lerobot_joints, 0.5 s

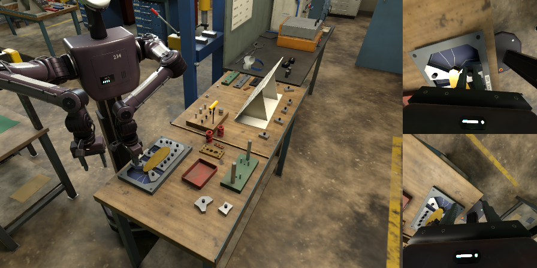R joints 126 45 -128 107 -72 20 -13, 476 -244 1081, 0 1 -100, -36 -93 -1, 59. L joints 96 -3 -116 91 -63 6 -81, 393 -68 931, 0 0 -100, -100 -9 0, 12. Torso joints 816. Base. Camera 1315 -316 1826, -64 43 -63, 57 82 -2
{"right_j1.pos": 126.0, "right_j2.pos": 45.4, "right_j3.pos": -128.3, "right_j4.pos": 106.7, "right_j5.pos": -71.9, "right_j6.pos": 20.1, "right_j7.pos": -12.9, "right_grip.pos": 54, "left_j1.pos": 96.3, "left_j2.pos": -3.0, "left_j3.pos": -116.1, "left_j4.pos": 91.4, "left_j5.pos": -63.4, "left_j6.pos": 5.7, "left_j7.pos": -80.8, "left_grip.pos": 11, "t1.pos": 815.9, "forward.pos": 0.0, "left.pos": 0.0, "turn_left.pos": 0.0}

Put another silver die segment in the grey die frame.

{"right_j1.pos": 126.0, "right_j2.pos": 45.4, "right_j3.pos": -128.3, "right_j4.pos": 106.7, "right_j5.pos": -71.9, "right_j6.pos": 20.1, "right_j7.pos": -12.9, "right_grip.pos": 54, "left_j1.pos": 95.4, "left_j2.pos": -3.4, "left_j3.pos": -116.9, "left_j4.pos": 90.3, "left_j5.pos": -62.7, "left_j6.pos": 5.3, "left_j7.pos": -81.4, "left_grip.pos": 0, "t1.pos": 816.0, "forward.pos": 0.0, "left.pos": 0.1, "turn_left.pos": 0.0}
